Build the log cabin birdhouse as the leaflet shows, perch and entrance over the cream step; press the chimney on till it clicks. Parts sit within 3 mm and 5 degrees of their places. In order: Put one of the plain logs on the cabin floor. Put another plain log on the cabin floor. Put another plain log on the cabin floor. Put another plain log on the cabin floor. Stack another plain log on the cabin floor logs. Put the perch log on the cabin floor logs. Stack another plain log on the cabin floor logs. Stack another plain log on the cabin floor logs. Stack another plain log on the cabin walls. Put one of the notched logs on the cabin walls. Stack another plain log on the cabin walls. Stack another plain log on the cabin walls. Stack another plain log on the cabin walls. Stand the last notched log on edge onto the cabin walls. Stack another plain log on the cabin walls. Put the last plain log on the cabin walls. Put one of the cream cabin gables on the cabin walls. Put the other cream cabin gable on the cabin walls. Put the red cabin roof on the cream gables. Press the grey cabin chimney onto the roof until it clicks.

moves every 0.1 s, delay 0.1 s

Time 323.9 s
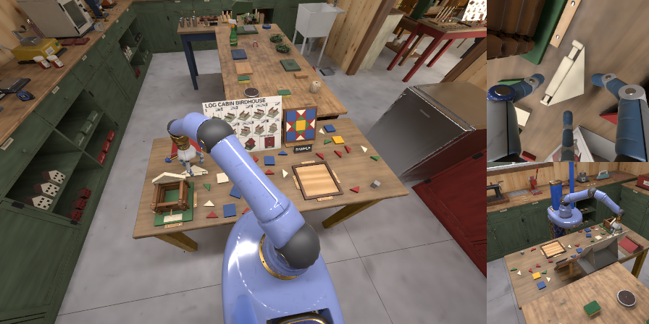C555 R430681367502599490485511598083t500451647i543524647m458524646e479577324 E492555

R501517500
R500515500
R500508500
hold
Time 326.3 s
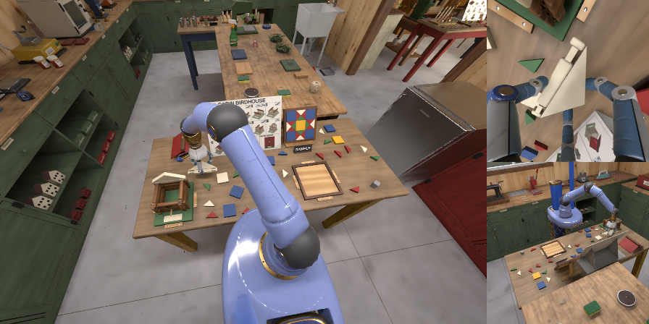C555 R448675364501600490485510598060t500458646i531518646m469518645e490563321 E492555

R564503489500471499500
R563503489499465499500
R563503490499462498500i490487496m510487496
R564505489500461498500
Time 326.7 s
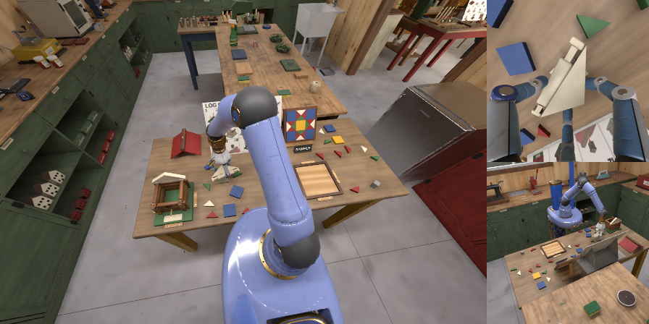C555 R476676359504600492449509586061t500457646i531518646m469517646e505553320 E492555

R562507489500463499500t500518496i491487496m508487496
R557509490500465499500i492487496
R542514493500474499500
R520519496500488499500
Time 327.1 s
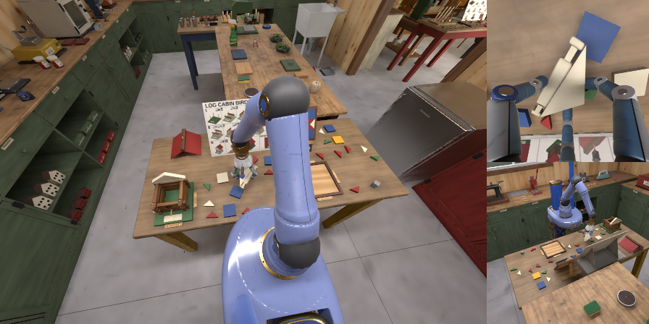C555 R502679355508600496412509546061t500457646i532517646m469517646e518548319 E492555

R504521499
R500519500
R499512500
R500505500m507487496
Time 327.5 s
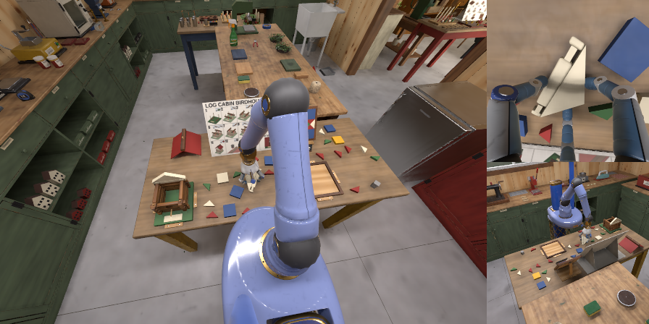C555 R507687353509600497407510536061t500457646i532517646m469517646e519552324 E492555

hold
Rt500520495i491486496m508486496
Rt500521495m509485496
Rt500511498i495493498m505493498
Rt500501500i499500500m500501500
Rt500499500i501501500m499501500
Rt500499500i501501500m498500500
Rt500498500i502501500m498500500
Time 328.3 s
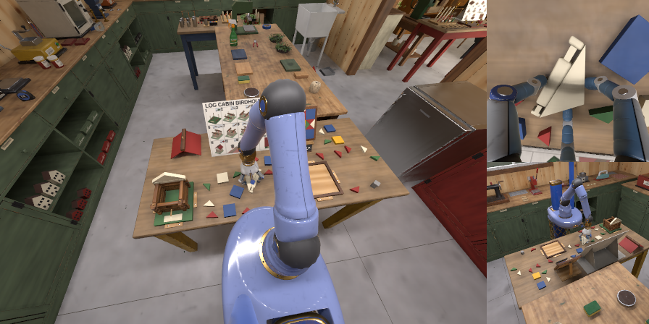C555 R507688354509600497407510536064t500454647i532517645m468518646e518553325 E492555

Rt500498500i503501501m497501500
Rt500493500i512507501m488506501
Rt500494500i514509502m486508501
Rt500498500i515510502m486509501
Rt500502500i513509501m489508500
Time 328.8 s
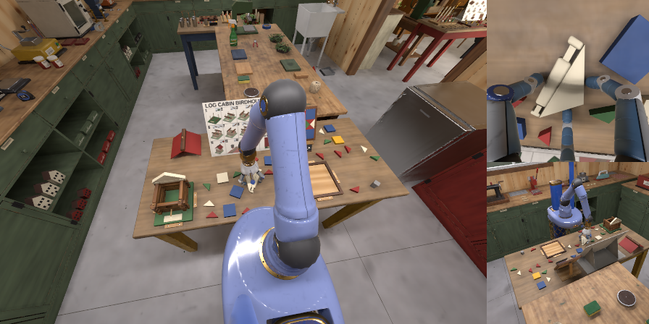C555 R507688354509600497407509536077t500448647i537520645m461521646e518552325 E492555

R500498500t500503500i512508501m493506500
R499490500i511508501
R500484500i504503500m503498500
R500483500i495497500m506496501
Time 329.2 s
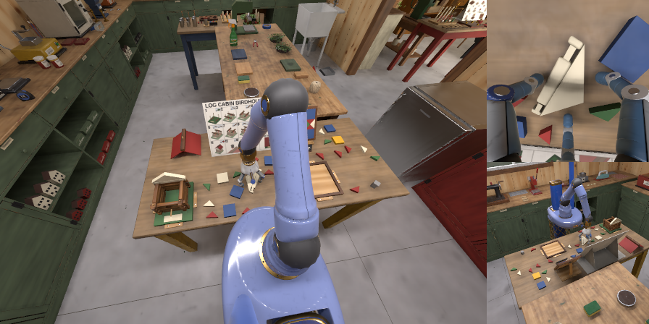C555 R507686354509600497407510536094t500450647i550529647m451529646e519551323 E492555

R500488500i493495500
R500494500i494496500
hold
hold
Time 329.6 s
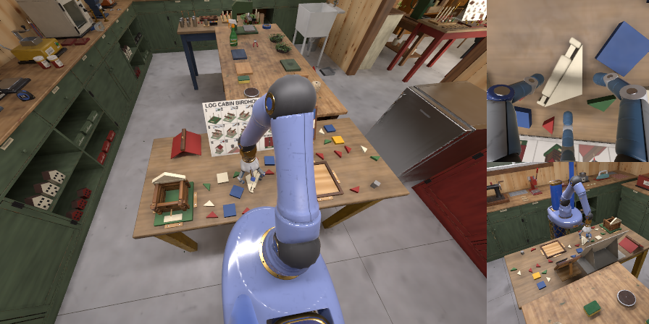C555 R507681354509600497407510536085t500450647i544526647m456525647e520548320 E492555

hold
R499498500499512500500t500494500i505503500m495503500
R498496501500526500500t500488500i510506500m490506500
R498495501500537500500t500484500i514508500m486508500
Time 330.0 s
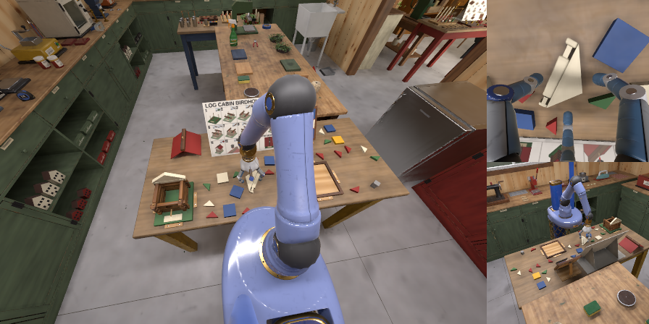C555 R507681354509599495413510548090t500447647i546526647m454527647e520548320 E492555

R497495501500544501500t500484500i515509500m485509499
R497496502500547501500t500485500i515509500m485509499
R497498502500547500500t500485500i515509499m485509499
R497500502500547500500t500485496i515508495m485508495
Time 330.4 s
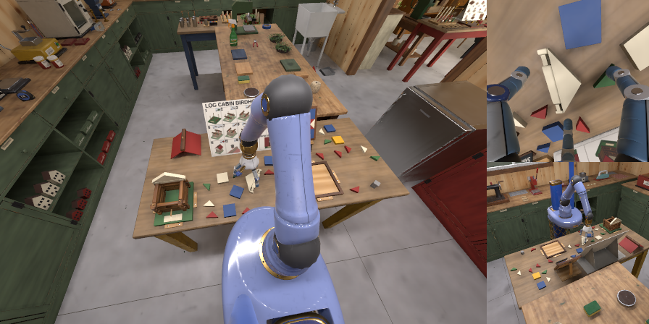C555 R505679354504600491461510591134t500425647i565538647m435538647e518548319 E492555

R496500501500548501500t500483492i514508492m485508492
R497499501500548501500t500483490i515509489m485508489
R497499501500547500500t500485489i514508489m486508489
R497500501500547500500t500489492
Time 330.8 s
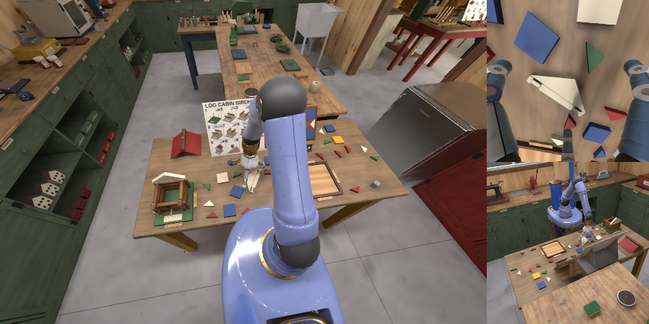C555 R504679355498600490523510597142t500407640i581547640m419547640e515548318 E492555

R496500501501547500500t500494495i505503496m495503496
R496499501501547500500
R497499500500547500500
R497500501500547501500
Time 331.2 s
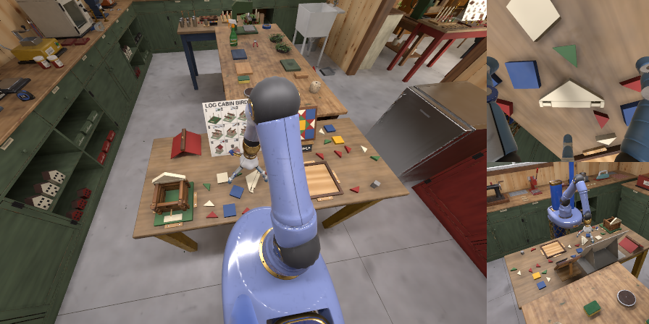C555 R502678356492600495586509550142t500396631i590552632m411551633e512547316 E492555

R496500501500547500500
R496499500500543500500
R496499500500538500500
R498500501500526500500
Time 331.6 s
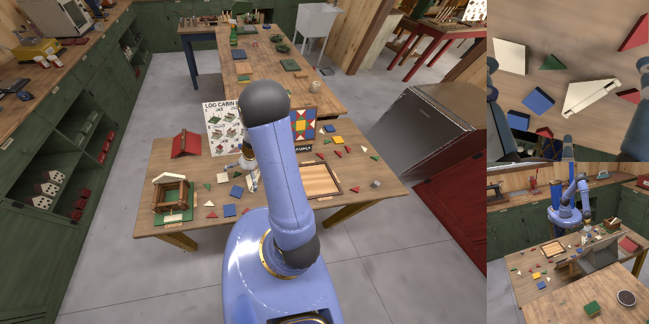C555 R501678356491600501598509484142t500396631i590552632m411551633e507546313 E492555

R499500501500514500500
R500500500500506500500
hold
hold
